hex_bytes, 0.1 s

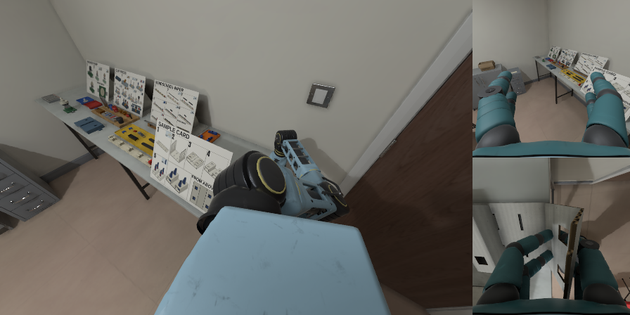R 192 613 530, -6 100 4, 83 7 -55, 0, tips 19 -4 128, 19 8 131, -19 8 130, -19 -4 129. L -421 124 -150, -48 7 88, 88 6 47, 112, tips 19 66 131, 19 -66 131, -19 -66 131, -19 66 131. Base. Head -80 44. Camera 642, 0 70 72, 100 0 0

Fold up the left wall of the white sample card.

8017D77F16B78017FDFEC800800800800800800800800800800800800800801806800800800000800800800800800800800800800800800800800800800800800
